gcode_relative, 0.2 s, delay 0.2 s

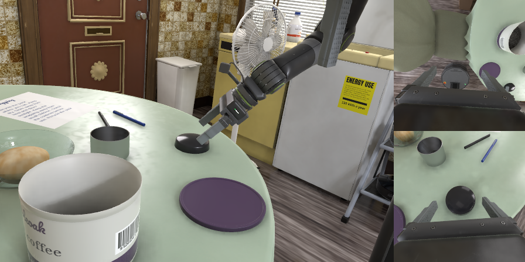R 305 -480 51, 44 -51 -74, -76 -65 0, 110. L 620 -18 344, 0 0 -100, 0 -100 0, 110. Camera 928 44 386, -69 -61 -39, -69 72 10

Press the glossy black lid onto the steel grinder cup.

T1 G91 G1 X2.8 Y-4.8 Z-7.2
T2 G91 G1 X-0.3 Y0.1 Z0.2
